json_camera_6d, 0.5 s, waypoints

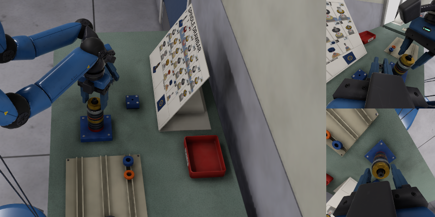R -230 -23 1642, -7 70 71, -91 -33 24, 59. L -175 -108 1708, 52 81 -27, -82 37 -44, 14. Base. Camera 2175, 6 -70 -71
{"right": {"position": [-0.230, -0.023, 1.642], "rotation": [-0.399, 0.634, -0.662, -0.914, -0.330, 0.235], "gripper": 0.059}, "left": {"position": [-0.175, -0.108, 1.708], "rotation": [0.255, -0.448, -0.857, -0.817, 0.374, -0.438], "gripper": 0.014}, "base": [0.000, 0.000, 0.000]}

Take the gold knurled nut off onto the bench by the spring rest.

{"right": {"position": [-0.230, -0.023, 1.641], "rotation": [-0.398, 0.634, -0.663, -0.915, -0.330, 0.234], "gripper": 0.019}, "left": {"position": [-0.175, -0.108, 1.708], "rotation": [0.254, -0.448, -0.857, -0.817, 0.374, -0.438], "gripper": 0.000}, "base": [0.000, 0.000, 0.000]}
